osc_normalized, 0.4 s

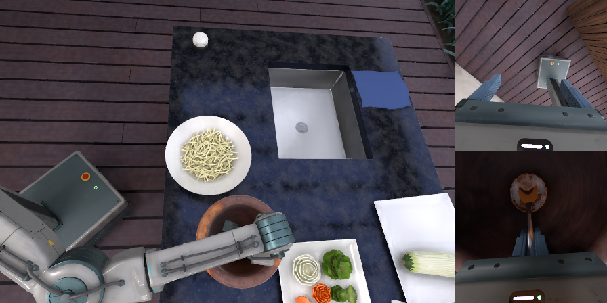R 428 -837 1074, 4 -6 -100, 83 56 0, 12. L 450 377 1363, 0 0 -100, 0 -100 0, 110. Camera 268 -760 1840, 36 20 -91, 68 -73 11

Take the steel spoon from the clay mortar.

[0.058, 0.053, 0.229, 0.001, 0.001, 0.296, 1.00, 0.000, 0.000, 0.000, 0.000, 0.000, 0.000, -1.00]
